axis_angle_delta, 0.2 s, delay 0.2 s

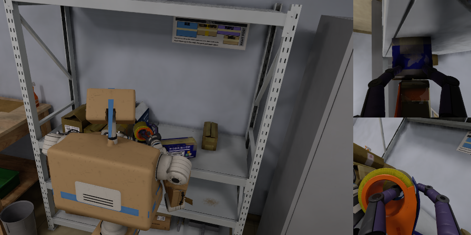R 526 18 237, 78 58 23, 42 -77 48, 22, tips 0 -23 146, 0 16 146. L 547 -7 81, 45 -81 -37, 87 49 0, 43, tips 0 30 146, 0 -30 147. Base. Camera -796 -418 976, 89 18 -43, 23 -97 7

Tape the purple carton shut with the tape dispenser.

right position: 0.5 -0.9 0.2; rotation: -0.95 -0.27 -0.15 8.6; gripper: 0.7; thumb: 0.0 2.7 -1.2; index: 0.0 -4.1 -2.7
left position: -2.2 3.8 1.1; rotation: 0.74 0.67 0.11 0.2; gripper: 4.5; thumb: 0.0 0.1 0.0; index: 0.0 -0.1 0.0
